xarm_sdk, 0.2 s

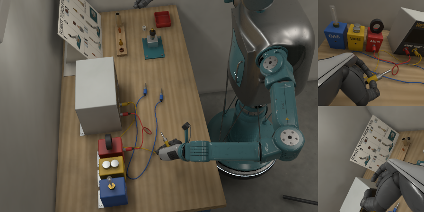R 565 -75 375, 67 70 -24, 47 -66 -59, 13, tips 17 27 106, 17 67 108, 6 43 74. L 505 390 86, -5 -75 -66, -90 -25 35, 2, tips 18 -34 106, 19 -58 108, 7 -45 63. Base. Camera 579 1054 1244, -4 -59 -80, -99 11 -3
right.set_servo_cartesian([565.2, -74.6, 374.6, -112.3, -50.1, -26.6])
right.set_gripper_position(115)
right.move_thumb(17.3, 27.0, 106.5)
right.move_index(17.2, 67.0, 107.7)
right.move_middle(5.8, 43.1, 74.2)
left.set_servo_cartesian([505.0, 389.5, 85.8, 152.4, -41.5, -55.4])
left.set_gripper_position(21)
left.move_thumb(18.2, -34.0, 106.2)
left.move_index(18.7, -57.6, 107.9)
left.move_middle(6.5, -45.0, 62.6)
base.move(0.0, 0.0, 0.0)

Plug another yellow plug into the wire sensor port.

right.set_servo_cartesian([565.2, -74.6, 374.3, -112.3, -50.1, -26.6])
right.move_thumb(17.3, 26.9, 106.5)
right.move_index(16.9, 66.9, 107.5)
right.move_middle(5.7, 43.2, 74.4)
left.set_servo_cartesian([518.3, 400.6, 84.6, 149.9, -38.6, -40.8])
left.set_gripper_position(0)
left.move_thumb(20.2, -52.0, 96.2)
left.move_index(22.7, -39.6, 95.9)
left.move_middle(6.6, -44.3, 63.3)
base.move(0.0, -0.1, 0.0)
